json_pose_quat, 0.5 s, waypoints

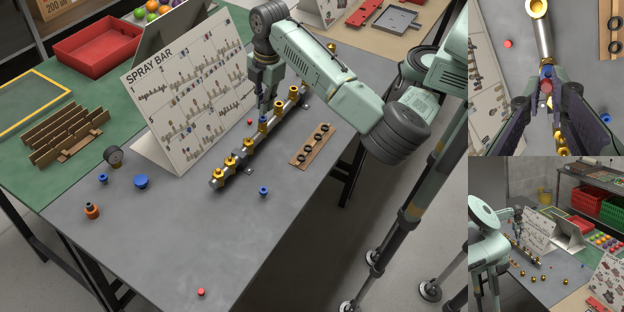R 559 232 142, 0 0 -100, -98 20 0, 13. Base. Camera 177 935 830, 37 -55 -75, -83 -56 0
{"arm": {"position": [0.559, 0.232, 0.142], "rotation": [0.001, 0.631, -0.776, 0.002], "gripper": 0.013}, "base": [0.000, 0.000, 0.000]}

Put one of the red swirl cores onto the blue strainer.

{"arm": {"position": [0.557, 0.232, 0.134], "gripper": 0.010}}
